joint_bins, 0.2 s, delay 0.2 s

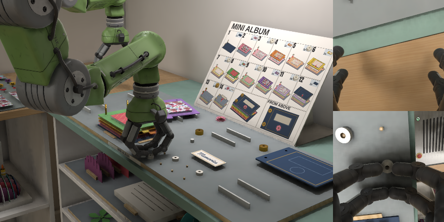R joints -26 -29 40 86 139 120 -6, 345 -67 814, 0 0 -100, -99 14 0, 9, tips 18 -14 130, 18 12 130, -18 7 130, -18 -7 130. L joints 29 36 24 29 35 -109 -11, 576 477 887, 0 0 -100, -96 28 0, 122, tips 18 69 147, 18 -69 146, -18 -69 147, -18 69 147. Torso joints 782. Base. Camera -225 -936 1277, 55 77 -32, 81 -58 1

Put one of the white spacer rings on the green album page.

128 127 130 129 127 130 126 0 128 128 128 128 128 128 128 128 128 128 128 128 128 128 128 128 128 128 128 246 128 128 128 128 128 128 128 128 128 128 128 128 128 128 128 128
